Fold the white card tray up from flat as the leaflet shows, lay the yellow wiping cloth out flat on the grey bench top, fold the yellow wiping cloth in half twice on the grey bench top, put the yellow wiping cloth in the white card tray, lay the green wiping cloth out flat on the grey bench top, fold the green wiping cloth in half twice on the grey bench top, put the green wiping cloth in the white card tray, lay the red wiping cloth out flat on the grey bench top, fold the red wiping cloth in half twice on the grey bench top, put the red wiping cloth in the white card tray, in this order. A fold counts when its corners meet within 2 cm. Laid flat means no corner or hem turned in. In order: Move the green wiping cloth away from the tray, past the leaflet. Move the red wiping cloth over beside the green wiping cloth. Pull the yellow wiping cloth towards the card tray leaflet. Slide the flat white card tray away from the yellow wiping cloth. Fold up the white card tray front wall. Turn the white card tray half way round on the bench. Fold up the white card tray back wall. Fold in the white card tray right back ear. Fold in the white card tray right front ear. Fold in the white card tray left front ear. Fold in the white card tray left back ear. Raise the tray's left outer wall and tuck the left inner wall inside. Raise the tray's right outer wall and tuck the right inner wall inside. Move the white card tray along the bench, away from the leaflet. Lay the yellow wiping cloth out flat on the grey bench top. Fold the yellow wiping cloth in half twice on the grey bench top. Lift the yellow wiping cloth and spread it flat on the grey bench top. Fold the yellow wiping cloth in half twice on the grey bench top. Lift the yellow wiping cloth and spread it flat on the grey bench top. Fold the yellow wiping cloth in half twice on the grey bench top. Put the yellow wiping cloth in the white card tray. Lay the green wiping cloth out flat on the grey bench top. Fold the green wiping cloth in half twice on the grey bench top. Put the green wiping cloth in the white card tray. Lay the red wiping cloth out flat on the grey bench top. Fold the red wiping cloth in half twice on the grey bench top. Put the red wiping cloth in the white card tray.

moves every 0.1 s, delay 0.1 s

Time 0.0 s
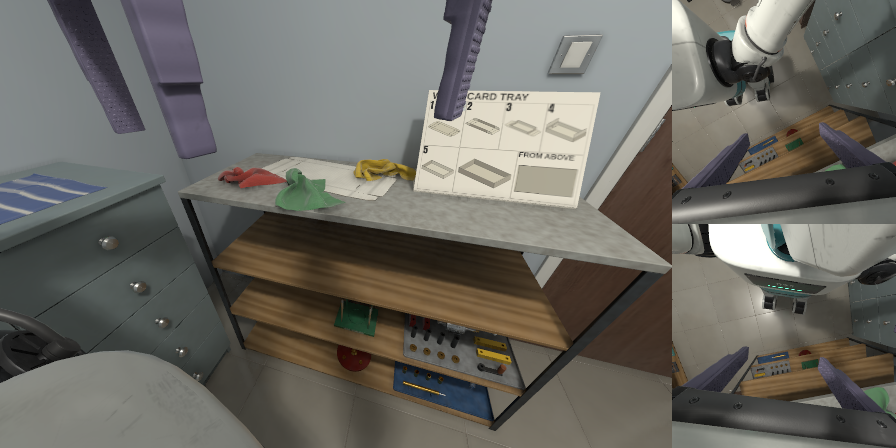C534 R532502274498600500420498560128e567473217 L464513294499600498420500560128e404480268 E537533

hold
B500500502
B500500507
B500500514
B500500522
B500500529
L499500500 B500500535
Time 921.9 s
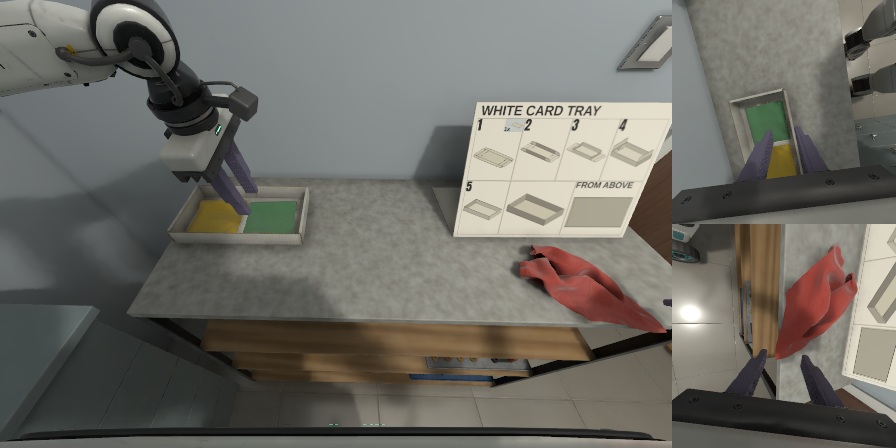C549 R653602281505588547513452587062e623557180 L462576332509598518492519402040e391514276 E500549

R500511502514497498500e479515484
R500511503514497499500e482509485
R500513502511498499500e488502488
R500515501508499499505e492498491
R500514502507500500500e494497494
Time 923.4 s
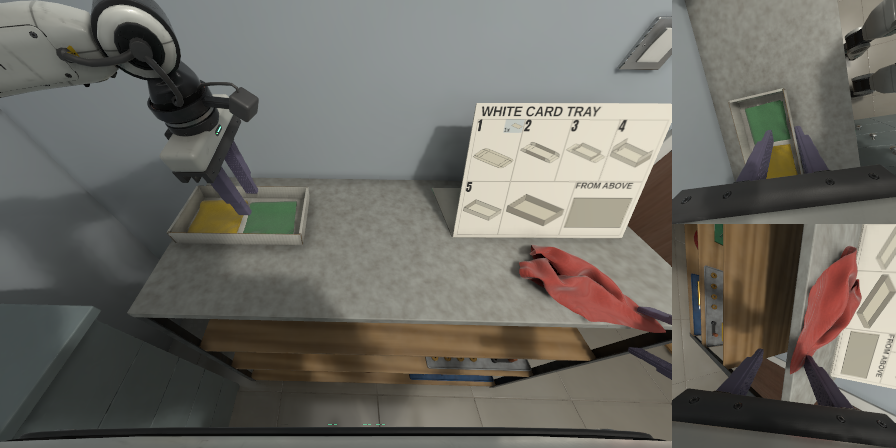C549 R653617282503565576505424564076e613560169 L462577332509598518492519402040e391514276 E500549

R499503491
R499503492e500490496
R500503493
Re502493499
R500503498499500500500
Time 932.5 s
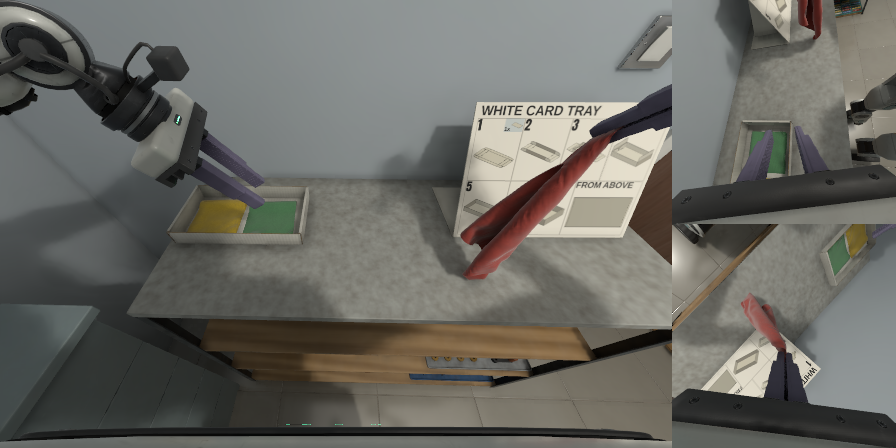C549 R584531314481582554445445563002e636532246 L469568330550584522517515403040e378523264 E500549

R499499500500499500500 L500500500500500499500
R491495504503496496500e496496510 L502499499500499496500
R480490509505493493500 L504497498501499493500
R473487511506492491500e488489528 L505497499501498492500
R472488510507492490500e489483521 L506497500501498492500
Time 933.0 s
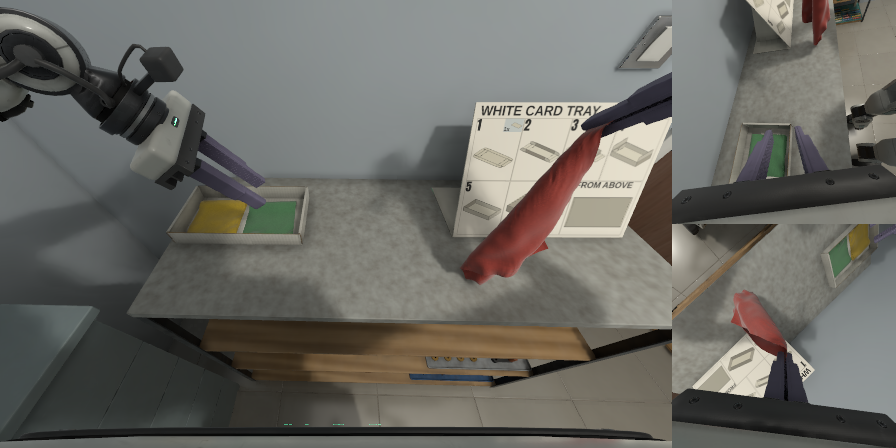C549 R581530315482581556441446559002e634531251 L470568330554581522519514403040e376525262 E500549

R473488509507491490500e490482517 L508496499501498492500
R474489509507491491500e490484516 L507496498501498491500
R475491510507491491500e490485514 L506497499501498491500
R475493510506491491500 L506497499501498491500
R475493510506491491500 L506497498501499492500
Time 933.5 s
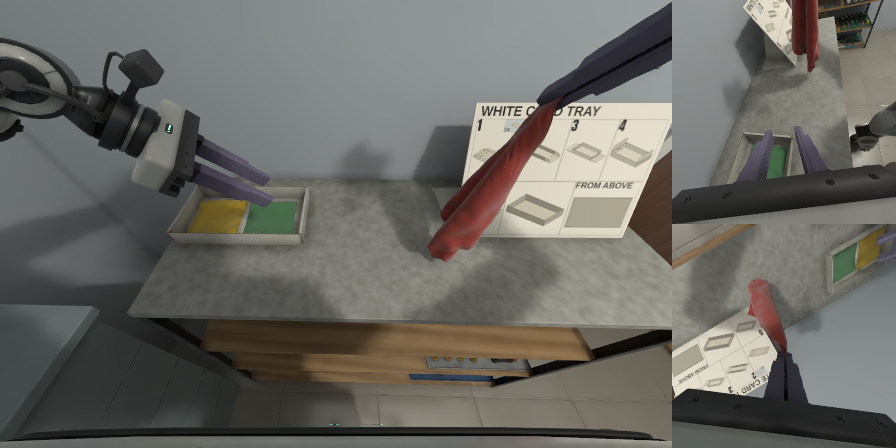C549 R565524321488576564421453540002e628521262 L473565330566571527525513404040e373528257 E500549

R476493510506491491500e487488514 L505497499501498492500
R476495509506492490500e487482510 L505498499501498492500
R477495508505493488500e485479511 L504498499501499493500
R478496508504493487500e482478512 L504499499500500494500
R478497509503493487500 L504500499500500494500
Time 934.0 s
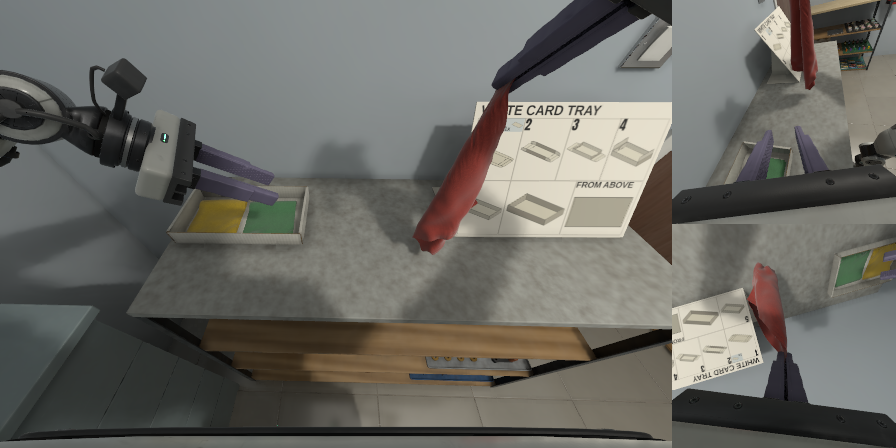C549 R552520326492571570409467523002e620513270 L476563329574560530530511405040e371531253 E500549

R477497509503493487500e479480512 L504500499500500494500
R477496510504493486500e479477509 L504499499500499494500
R477495509504493486500 L504498498500499494500
R477497508504493487500e477481507 L504498498500499494500
R478498509504493487500e479480503 L504499498500500493500
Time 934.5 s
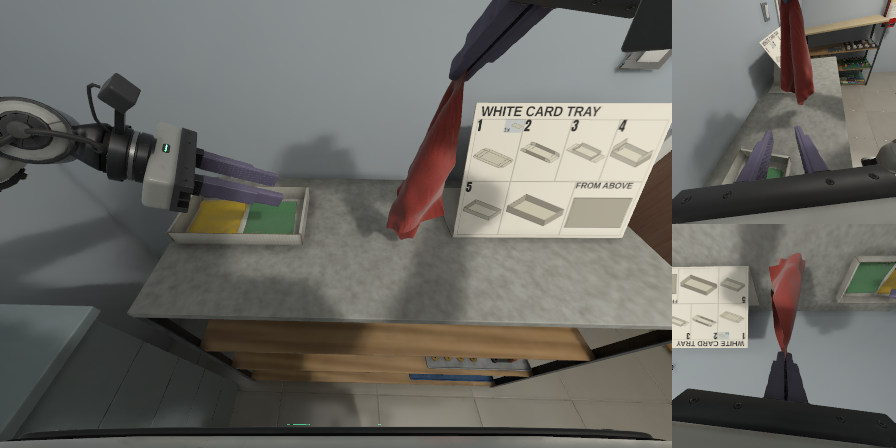C549 R539519330501568574401491509002e608502276 L478563328580551531531507405040e370533251 E500549

R479497509504493487500 L504499498501500494500
R480497509503493487500 L503498499501499494500
R481497509503493487500 L503498499500499494500
R480496509504493487500 L503499499500500494500
R479497509504493486500 L503498498500500494500
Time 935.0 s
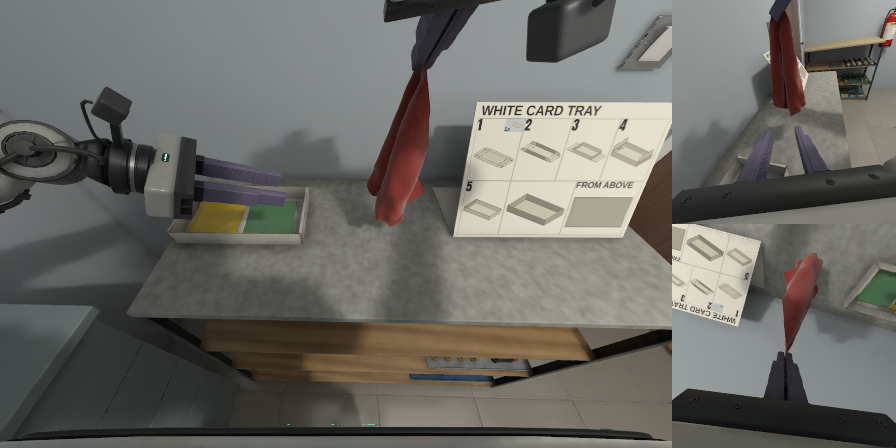C549 R527518335507562578401515497002e596494280 L480562328585541532533504406040e369535248 E500549

R479498509504493486500 L503498498500499493500
R481498508503493487500 L503499498500499494500
R488498505502496492500 L502499500
L501499500500500499500
R500500500
